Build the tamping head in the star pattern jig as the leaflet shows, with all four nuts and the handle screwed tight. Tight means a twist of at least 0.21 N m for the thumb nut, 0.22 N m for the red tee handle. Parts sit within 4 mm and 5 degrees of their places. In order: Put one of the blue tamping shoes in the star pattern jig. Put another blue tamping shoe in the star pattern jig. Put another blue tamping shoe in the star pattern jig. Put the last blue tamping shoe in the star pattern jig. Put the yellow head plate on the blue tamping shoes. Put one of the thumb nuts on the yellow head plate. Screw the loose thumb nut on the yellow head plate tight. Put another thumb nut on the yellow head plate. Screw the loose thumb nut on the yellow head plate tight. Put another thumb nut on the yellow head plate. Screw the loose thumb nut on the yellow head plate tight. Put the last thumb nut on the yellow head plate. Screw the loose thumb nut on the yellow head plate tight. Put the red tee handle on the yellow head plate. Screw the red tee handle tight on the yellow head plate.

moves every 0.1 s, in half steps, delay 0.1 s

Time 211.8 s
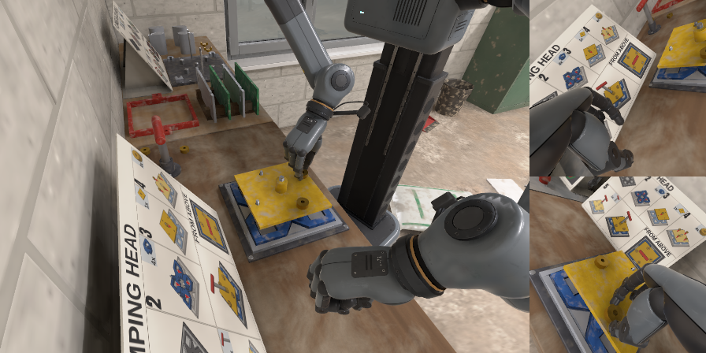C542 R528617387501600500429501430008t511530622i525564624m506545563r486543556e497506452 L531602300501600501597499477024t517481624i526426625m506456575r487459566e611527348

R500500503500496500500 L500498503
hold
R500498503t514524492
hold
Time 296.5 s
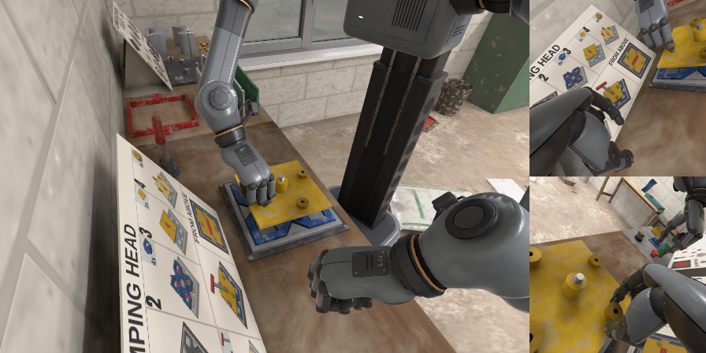C542 R498617363500600502564502423011t517527623i525565625m506544574r487540566e498521451 L531602300501600501597500477024t517481624i526426625m506456575r487459566e612528348

R498494501498606501500i499483494m500500497r500500497
R498494501498608501500m500500497r500500497
R498494501498606501500t504517495m500500497e519468482
R498496501500606503500m500500497r500500497e515498483
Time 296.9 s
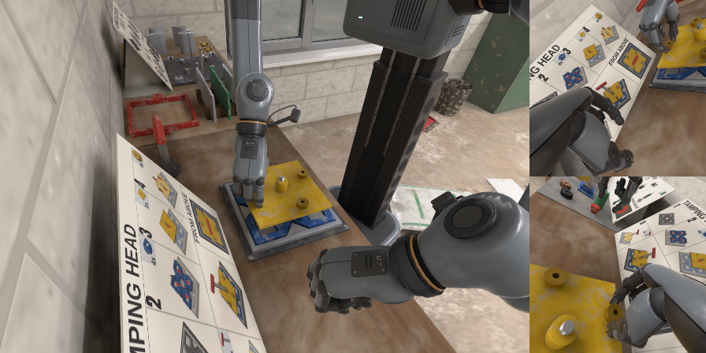C542 R499616364502600501489501401009t515528623i525563624m506544570r487540562e496509454 L531602300501600501597499477024t517481624i526426625m506456575r487459566e612528348

R500496503501606502500m500500497r500500497
R501496504501606502500
R501496502501606502500t506518495m500500497r500501498
R503496500501606502500
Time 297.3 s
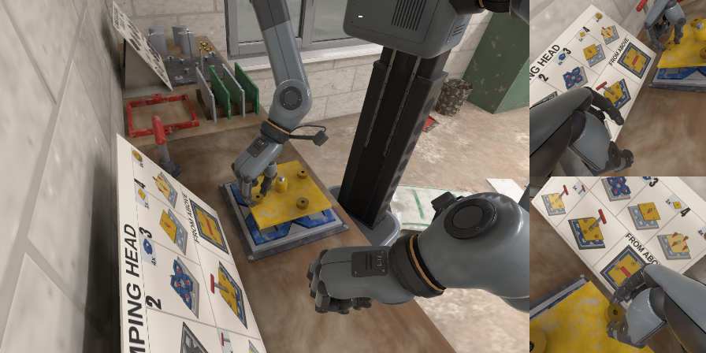C542 R500616363503600499415502448009t514528623i525563624m506544567r487540559e500511449 L531602300501600501597499477024t517481624i526426625m506456575r487459566e612528348

R503496500501606502500e553562458
R504496499501600502500m500501498r500501499
R505496496501594502500
R504496499501566502500
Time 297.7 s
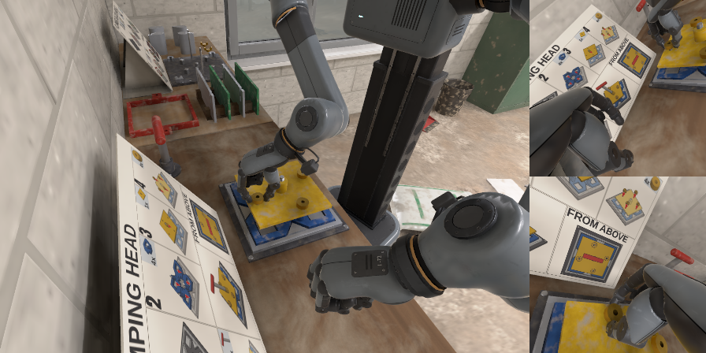C542 R500616363501600498403502523009t515528623i525563624m506545564r487542557e512523440 L531602300501600501597499477024t517481624i526426625m506456575r487459566e612528348

R503496500500528500500
hold
hold
hold
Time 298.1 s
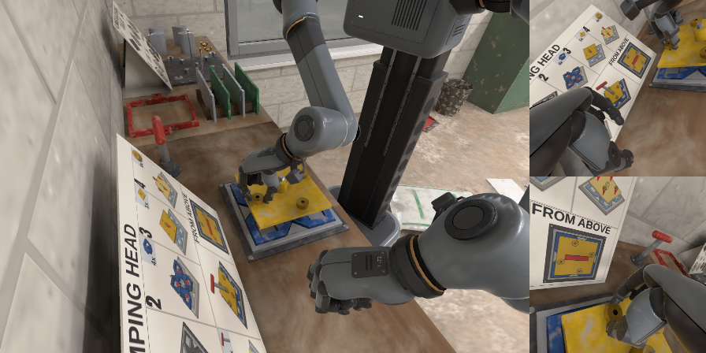C542 R500616363501600499409502542010t515528623i525563625m506545563r487542557e519530436 L531602300501600501597499477024t517481624i526426625m506456575r487459566e612528348

R502496499
R502494499
R502494499
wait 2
R502494499500494500500t504511497i499489496
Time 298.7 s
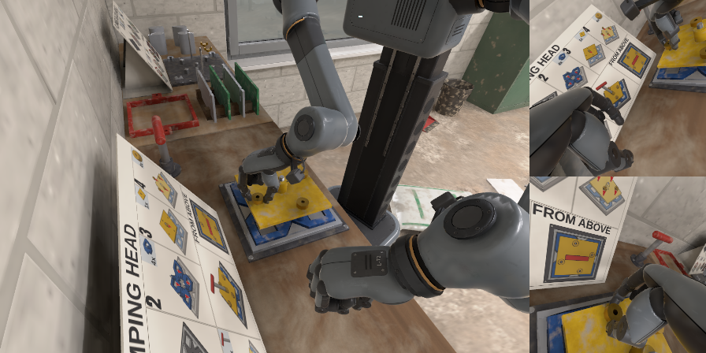C542 R500616363501600499409501542009t515528623i525563625m506545563r487542557e520530436 L530602300501600501597499477024t517481624i526426625m506456575r487459566e612528348

R502494499500482500500t501503499i500497499
R499494498498452501500t500499500i500501500
R497494500498420501500t499498500
R497498502500406500500t500498500i500501500
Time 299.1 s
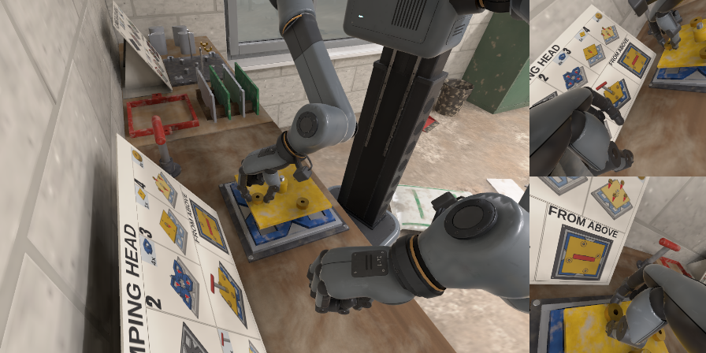C542 R500616362500600499403501525011t515527623i525565625m506545563r487542557e514526438 L531602300501600501597499477024t517481624i526426625m506456575r487459566e612528348

R497502502502404499500t500498500i500501500e439452546
R497502502500404497500t500497500i500503500
R497502500500404497500t500497500
R497502500499404498500t500498500i500503500m500499504r500499503e459476545
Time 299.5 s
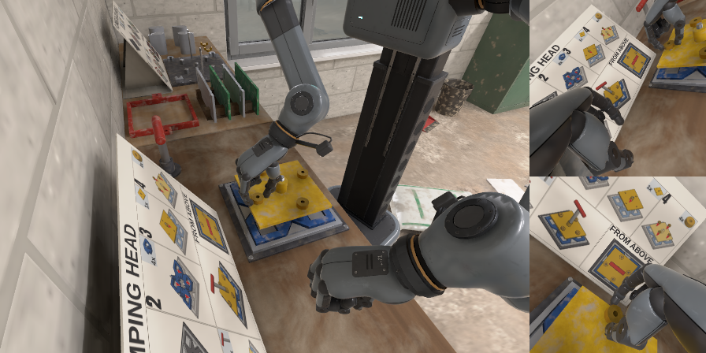C542 R500616363501600500407500462015t515525623i525566625m506545563r487542557e501516448 L531602300501600501597499477024t517481624i526426625m506456575r487459566e612528348

R498502501499404498500t501499500m500500506r500499505
R498500501500404497500m500500506r500499505
R497502500502404499500m500500506r500499506
R496502498499404498500m500500505r500499505
